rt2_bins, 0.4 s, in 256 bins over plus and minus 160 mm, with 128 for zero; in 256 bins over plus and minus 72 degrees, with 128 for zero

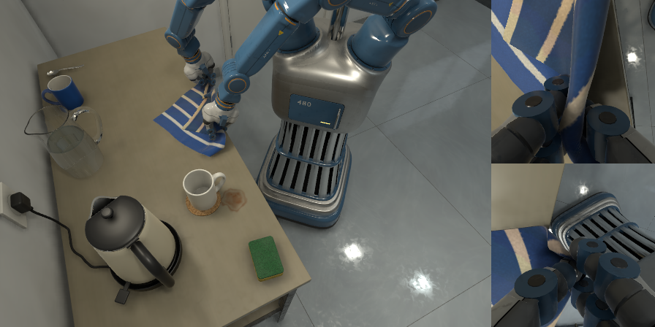R 189 -399 832, -21 15 -97, -84 48 26, 0, tips 0 -3 115, 21 6 118, -20 6 119. L 401 -281 838, 17 -34 -92, -47 80 -38, 0, tips 0 3 116, 20 -5 118, -21 -3 117. Camera 951 52 1584, -51 -22 -83, -33 94 -4

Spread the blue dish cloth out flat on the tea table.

0 127 129 127 128 129 128 255 128 128 128 128 128 128 128 128 128 128 128 128 129 128 128 255 128 128 128 128 128 128 128 128 128
